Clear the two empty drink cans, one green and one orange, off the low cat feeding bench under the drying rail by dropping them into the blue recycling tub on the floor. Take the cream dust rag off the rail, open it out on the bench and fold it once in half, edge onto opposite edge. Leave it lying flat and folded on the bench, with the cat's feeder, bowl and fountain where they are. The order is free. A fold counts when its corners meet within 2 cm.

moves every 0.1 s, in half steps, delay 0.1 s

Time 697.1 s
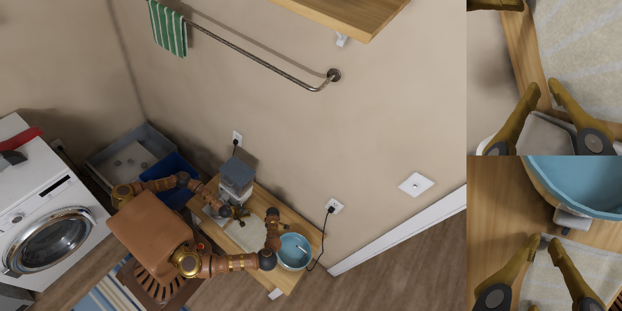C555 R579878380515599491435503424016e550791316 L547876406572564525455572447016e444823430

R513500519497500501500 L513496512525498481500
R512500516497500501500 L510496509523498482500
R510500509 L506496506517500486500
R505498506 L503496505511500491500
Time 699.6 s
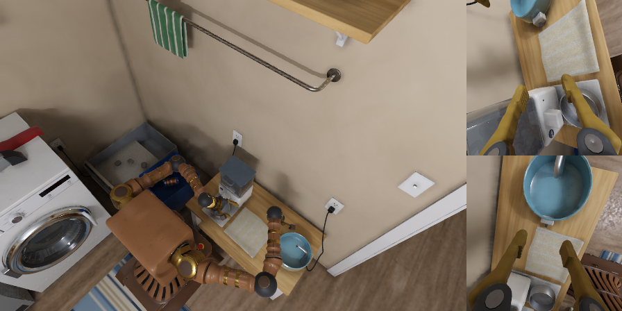C555 R576832366524597502436518425060e545779290 L518834392565575509446554436061e437805445

L496498499499500502500
hold
hold
hold
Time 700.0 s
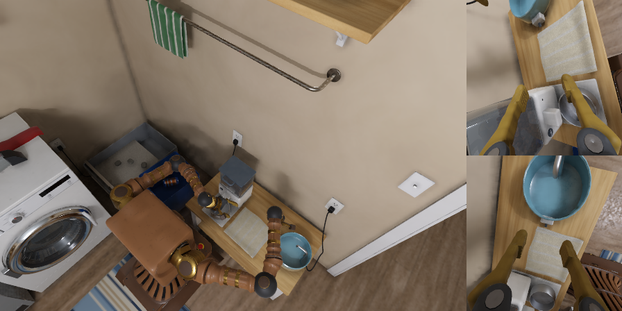C555 R576832366524597502436517425060e545779289 L517834392564576508445553435061e437804445

hold
hold
hold
hold
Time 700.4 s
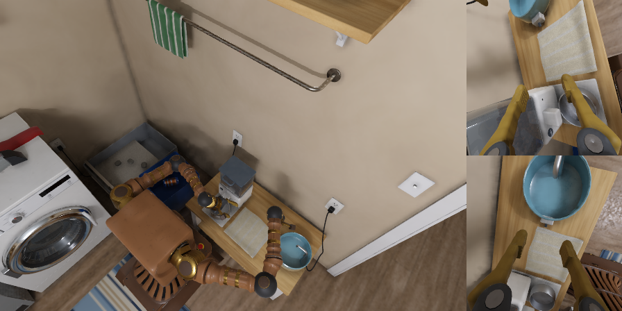C555 R576832366524597502436517425060e545779289 L517834392564576508445553435061e437804445

hold
hold
hold
hold
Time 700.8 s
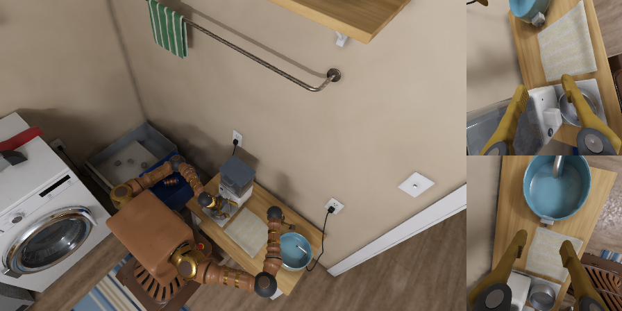C555 R576832366524597502436517425060e545779289 L517834392564576508445553435061e437804445

done
